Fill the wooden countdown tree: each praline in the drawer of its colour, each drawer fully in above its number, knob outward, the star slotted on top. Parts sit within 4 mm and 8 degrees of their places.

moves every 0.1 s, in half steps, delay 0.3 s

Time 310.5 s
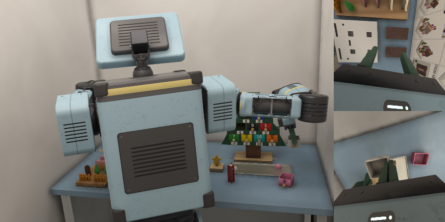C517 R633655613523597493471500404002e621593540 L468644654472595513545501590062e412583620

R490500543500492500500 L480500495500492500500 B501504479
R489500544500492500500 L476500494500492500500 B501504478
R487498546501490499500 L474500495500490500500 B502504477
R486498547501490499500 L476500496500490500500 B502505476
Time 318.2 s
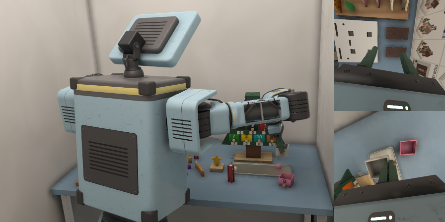C517 R612662602522597490458500409002e604589532 L468644654472595513544501590062e410584668

R438524464499514501500e501506493
R450524469500512500500
R458524477500508500500
R473530485500506500500
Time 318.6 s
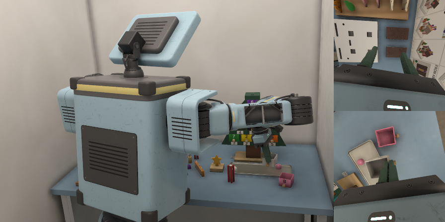C517 R596668593520597488448500415002e605592529 L468644654472595513544501590062e410584668

R483536492
R493538499
R497536500
R500532500
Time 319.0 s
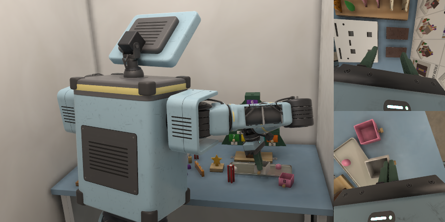C517 R588674589520597486443500418002e604595529 L468644654472595513544501590062e410584668

R500526500500500500500
R500514500
hold
hold
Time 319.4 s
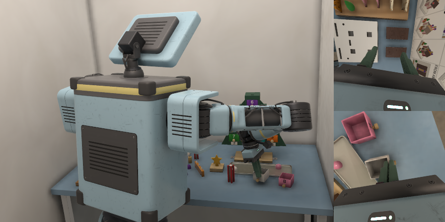C517 R588681588520597486443500418002e604598530 L468644654472595513544501590062e410584668

hold
R499502501
R500504503
R500506503
R499506501
hold
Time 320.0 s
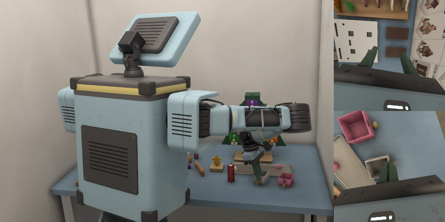C517 R588683589520597486443500418002e604599531 L468644654472595513544501590062e410584668

hold
hold
R500500500500500500518
hold
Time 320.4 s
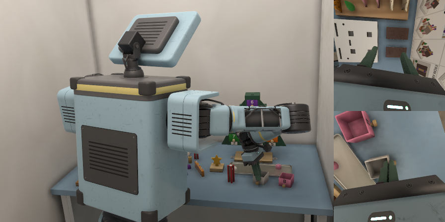C517 R587684589520597486443500418002e603599531 L468644654472595513544501590062e410584668

hold
hold
hold
hold
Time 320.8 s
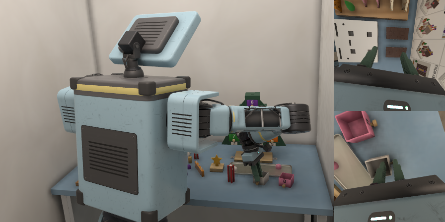C517 R587684589520597486443500418020e603599531 L468644654472595513544501590062e410584668

R500482503
R500466503
R497458503
R495462506
R489470523499502499500
R480482542499502499512e490490548
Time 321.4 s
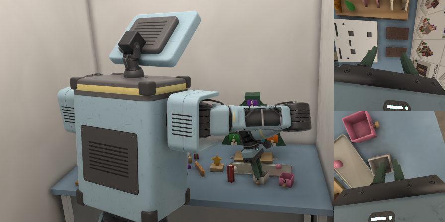C517 R587678589520597486443500418020e604597530 L468644654472595513544501590062e410584668

R469490556497502497500
R461492565496502496500
R457494572497500494500
R457500572497500494500
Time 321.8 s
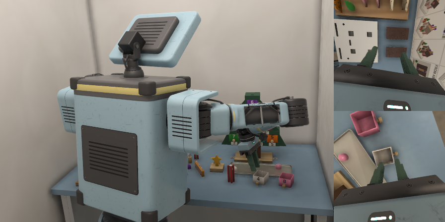C517 R583673597521597485442500419032e602595539 L468644654472595513544501590062e410585669

R460506569497502494500
R462512563497502494500
R466516553498502496500
R470518540497502497500
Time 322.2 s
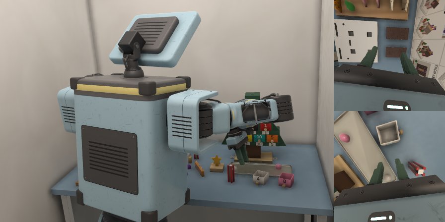C517 R574673613525595482441500419032e594597557 L468644654472595513544501590062e410584669

R475516532
R482514525500500497500
R491508516501500499500
hold
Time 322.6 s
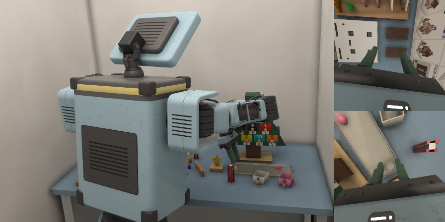C517 R568677622526594479440499420032e586600568 L468644654472595513544501590062e410584669

hold
hold
R501502499
R500508500
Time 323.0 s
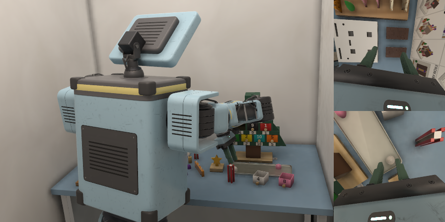C517 R567678624527594480440500420032e584601570 L468644654472595513544501590062e410584669

R499512499
R499510499
R501510499
R501512499
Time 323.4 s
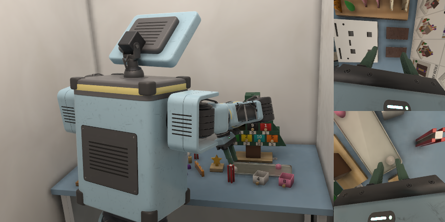C517 R567679624527594480440500420032e584602570 L468644654472595513544501590062e410584669

R501512499
R500512500
R500512500
R501512499
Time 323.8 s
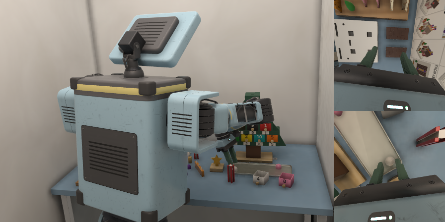C517 R567681624527594480440500420032e584603570 L468644654472595513544501590062e410584669

R503512500
R503512500
R501512499
R500510497
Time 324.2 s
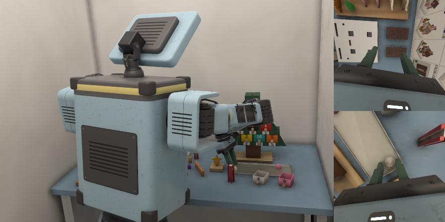C517 R567684624527594480440500420032e583604570 L468644654472595513544501590062e410584669

R499510499
R500506500
hold
hold
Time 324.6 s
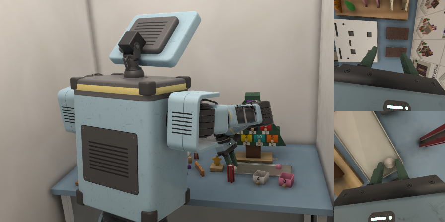C517 R567686623527594480440500420032e583605570 L468644654472595513544501590062e410584669

R500500500500500500497
hold
R500500500500500500497
hold
R500500500500500500497
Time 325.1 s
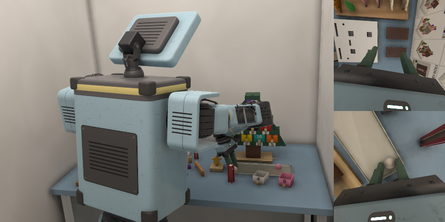C517 R567687623527594480440500420029e583606570 L468644654472595513544501590062e410584669

hold
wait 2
R501486499
R503470497
R504456496
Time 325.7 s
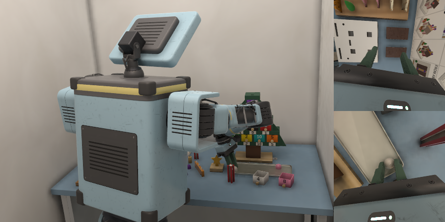C517 R567687623527594480440500420026e583606570 L468644654472595513544501590062e410584669

R507452493
R518458481
R531468464
R544482445
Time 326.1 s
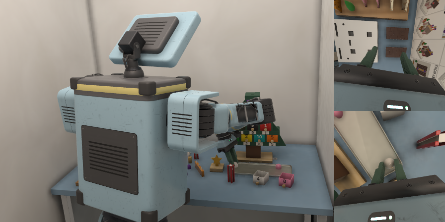C517 R568678622527594480440500420026e585601568 L468644654472595513544501590062e410584669

R552490433500498500500e543480436
R555496431
R555498436499498499500
R549502442497498500500
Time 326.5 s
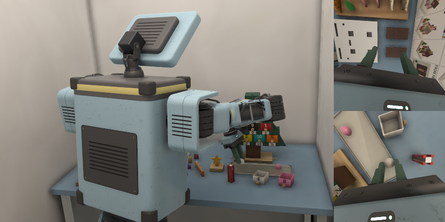C517 R577674612527594480440500420026e594597557 L468644654472595513544501590062e410584668

R544502451500498500500
R534506458500498500500
R524512465
R512518481
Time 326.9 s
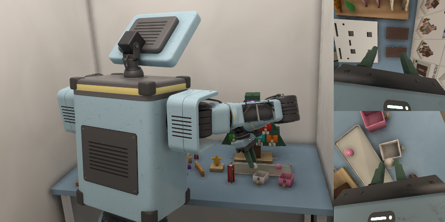C517 R587674599528594480442500419026e600595543 L468644654472595513544501590062e410584668

R504520496
R501514501
hold
hold
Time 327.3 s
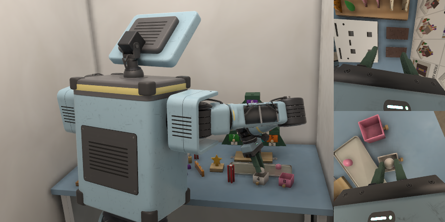C517 R590677594528594480442500418026e602596539 L468644654472595513544501590062e410584668

R499500499
hold
R503508500
R507514501500498500500
R504520501
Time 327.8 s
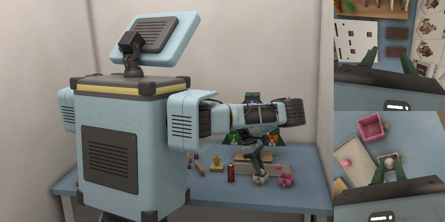C517 R591678594528594480442500418026e602596539 L468644654472595513544501590062e410584668

R501520501
R500520500
R500520500
R500518500
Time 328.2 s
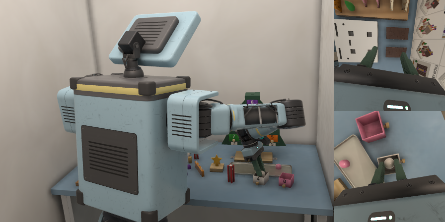C517 R591681594528594480443500418026e601598540 L468644654472595513544501590062e410584668

R501514501
R501508501
hold
hold
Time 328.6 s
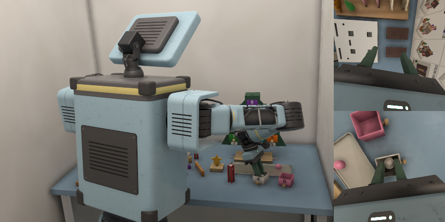C517 R592685594528594480443500418026e601600540 L468644654472595513544501590062e410584668

hold
R500500500500500500504
hold
hold
hold
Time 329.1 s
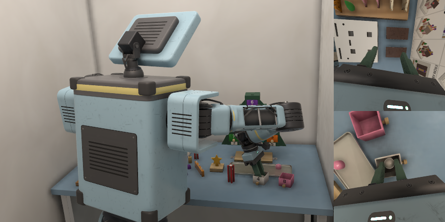C517 R592686594528594480443500418030e601600540 L468644654472595513544501590062e410584668

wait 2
R500486500
R500470500
R501462501
R500466500
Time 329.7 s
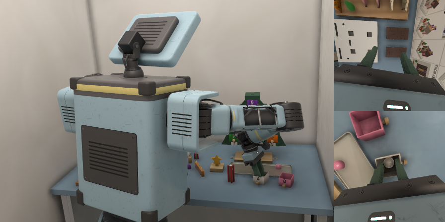C517 R591685594528594480443500418030e601600540 L468644654472595513544501590062e410584668

R499472499500496500500e503478497
R500478500500490500500
R499488499499482499500
R498496496499478499500
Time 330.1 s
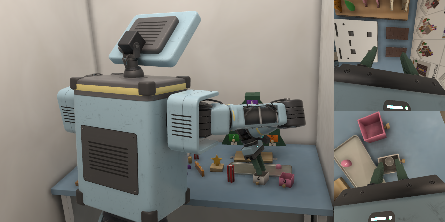C517 R591677594528594481444500417030e602596539 L468644654472595513544501590062e410584668

R497500494499472499500
R496500496500468497532
R496500496500466497500
R497500497500466497500
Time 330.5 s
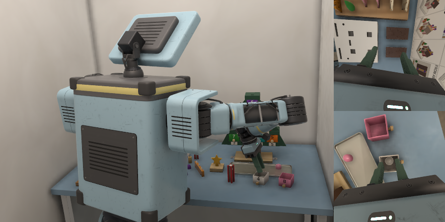C517 R591676594532594485458500409030e602594537 L468644654472595513544501590062e410584668

R497500497499464499500
R496500496499464499500
R496500496500464497500
R496500496500466497500
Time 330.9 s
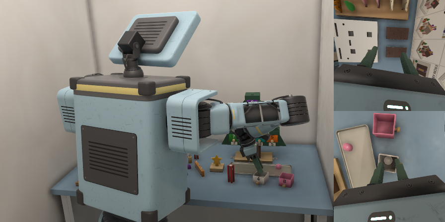C517 R590676593536593494483500401032e603593534 L468644654472595513544501590062e410584668

R497500494500466497500
R496500496500464497500
R496502496501464499500
R497502497501464499500
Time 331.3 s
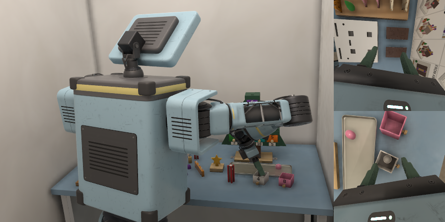C517 R589676592539592504509500400062e604592530 L468644654472595513544501590062e410584668

R498502496500464497500
R497500494500464497500e505490477
R497500494501466499500
R496500496501464499500
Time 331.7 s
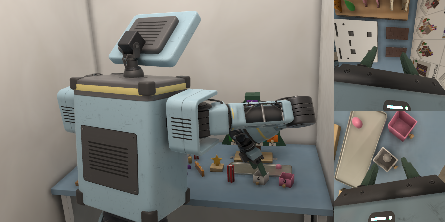C517 R588676591538592514536500407062e605592525 L468644654472595513544501590062e410584668

R496500496501464499500
R494502495501466499500
R496502496501466499500
R497500497501468499500e499508463
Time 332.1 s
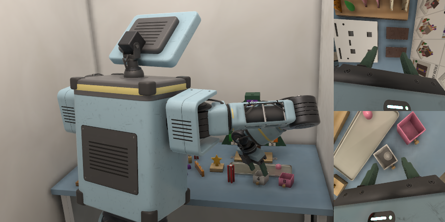C517 R588676590534591525560500420062e606590519 L468644654472595513544501590062e410584669

R497500497501472499500
R498502496501478499500
R500512500501484499500
R503522503501490501500
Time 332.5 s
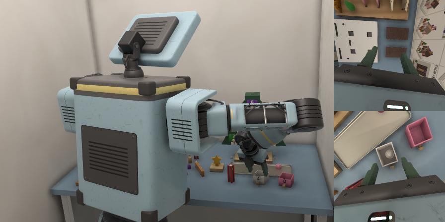C517 R587676590528590533577500436062e606591512 L468644654472595513544501590062e410584668

R504534504
R504538504500498500500
R504534504
R503526503
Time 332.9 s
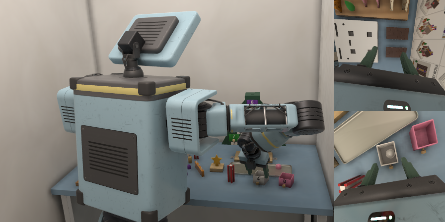C517 R587681590525590536582500443062e605593511 L468644654472595513544501590062e410584668

R501514501
hold
hold
R500500500500500500495
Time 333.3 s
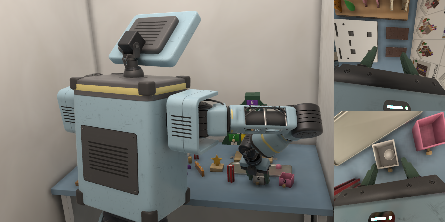C517 R588686591525590536582500443062e605595514 L468644654472595513544501590062e410584668

hold
R500500500500500500495
hold
R500500500500500500495
hold
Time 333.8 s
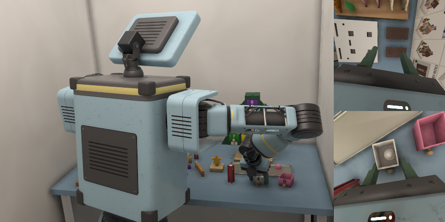C517 R588686591525590536582500443052e605595514 L468644654472595513544501590062e410584668

R500500500500500500495
hold
R500500500500500500495
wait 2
R500484500
R500466500
R500454500
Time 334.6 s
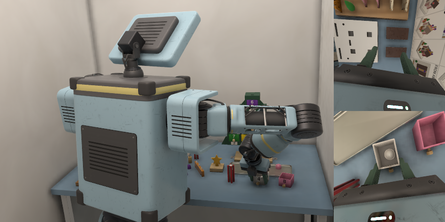C517 R588686591525590536582500443049e605595514 L468644654472595513544501590062e410584668

R499448499
R495442509500498500500
R489438526500494500500
R482442549500490500500
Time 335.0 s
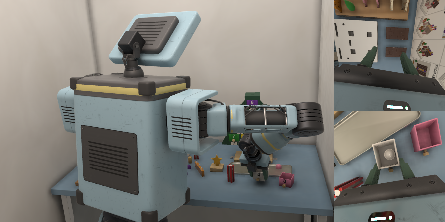C517 R588679590525590536582500443049e606592510 L468644654472595513544501590062e410584668

R474448569500484500500
R471450580500482500500
R471448580500480500500
R470446579501480499500
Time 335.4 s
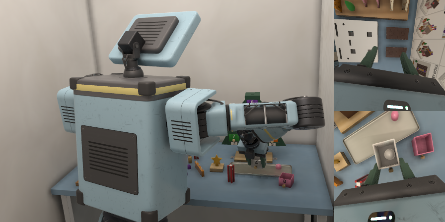C517 R585666598523590538585500448049e606586516 L468644654472595513544501590062e410584668

R468446574503482500500
R471450569503484500500
R475454564501484501500
R486468561500488500500
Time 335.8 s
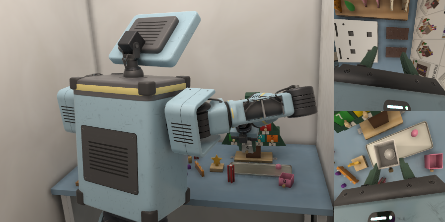C517 R578655615518590541592500461049e604581530 L468644654472595513544501590062e410584668

R499482557500492500500
R506494549e487492540
R507498542
R505502535
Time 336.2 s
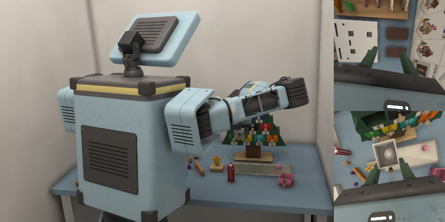C517 R574647629513590543595500470049e601577540 L468644654472595513544501590062e410584668

R505502527
R502502516
hold
hold
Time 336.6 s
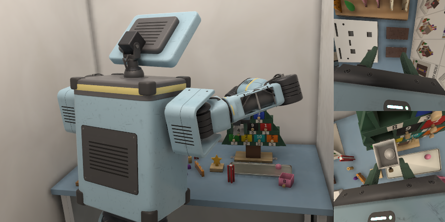C517 R576647637512590543596500471049e599577546 L468644654472595513544501590062e410584668

hold
R504502501
R506502503
hold
hold
